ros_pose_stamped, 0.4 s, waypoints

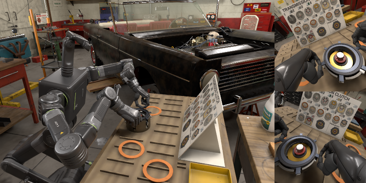R 461 -135 77, 6 31 -95, 98 -18 0, 0, tips 17 40 106, 19 51 108, 7 44 68, -10 41 61, -21 40 55. L 487 25 77, -6 -29 -95, -99 16 1, 0, tips 16 -40 106, 19 -51 108, 7 -44 68, -10 -41 60, -21 -40 55. Base. Camera 589 -1014 642, -11 91 -40, 99 11 -3
right_pose: {position: {x: 0.4609, y: -0.1348, z: 0.0769}, orientation: {x: -0.760, y: -0.631, z: -0.123, w: 0.100}}
right_gripper: {position: 0.0000}
right_thumb: {thumb_x: 0.0168, thumb_y: 0.0398, thumb_z: 0.1062}
right_index: {index_x: 0.0191, index_y: 0.0513, index_z: 0.1079}
right_middle: {middle_x: 0.0068, middle_y: 0.0442, middle_z: 0.0685}
right_ring: {ring_x: -0.0100, ring_y: 0.0408, ring_z: 0.0610}
right_little: {little_x: -0.0214, little_y: 0.0402, little_z: 0.0554}
left_pose: {position: {x: 0.4871, y: 0.0249, z: 0.0768}, orientation: {x: 0.642, y: -0.752, z: 0.095, w: 0.118}}
left_gripper: {position: 0.0000}
left_thumb: {thumb_x: 0.0165, thumb_y: -0.0399, thumb_z: 0.1061}
left_index: {index_x: 0.0192, index_y: -0.0514, index_z: 0.1077}
left_middle: {middle_x: 0.0069, middle_y: -0.0438, middle_z: 0.0684}
left_ring: {ring_x: -0.0097, ring_y: -0.0410, ring_z: 0.0604}
left_little: {little_x: -0.0213, little_y: -0.0405, little_z: 0.0550}
base: {forward: 0.0000, left: 0.0000, turn_left: 0.000}

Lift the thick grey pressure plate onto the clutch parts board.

right_pose: {position: {x: 0.4611, y: -0.1318, z: 0.0893}, orientation: {x: -0.758, y: -0.633, z: -0.123, w: 0.101}}
right_thumb: {thumb_x: 0.0175, thumb_y: 0.0416, thumb_z: 0.1054}
right_index: {index_x: 0.0200, index_y: 0.0490, index_z: 0.1064}
right_middle: {middle_x: 0.0067, middle_y: 0.0442, middle_z: 0.0685}
right_ring: {ring_x: -0.0101, ring_y: 0.0408, ring_z: 0.0613}
right_little: {little_x: -0.0212, little_y: 0.0403, little_z: 0.0553}
left_pose: {position: {x: 0.4851, y: 0.0213, z: 0.0901}, orientation: {x: 0.639, y: -0.754, z: 0.096, w: 0.118}}
left_thumb: {thumb_x: 0.0177, thumb_y: -0.0417, thumb_z: 0.1047}
left_index: {index_x: 0.0194, index_y: -0.0489, index_z: 0.1063}
left_middle: {middle_x: 0.0068, middle_y: -0.0437, middle_z: 0.0690}
left_ring: {ring_x: -0.0105, ring_y: -0.0405, ring_z: 0.0608}
left_little: {little_x: -0.0210, little_y: -0.0405, little_z: 0.0550}
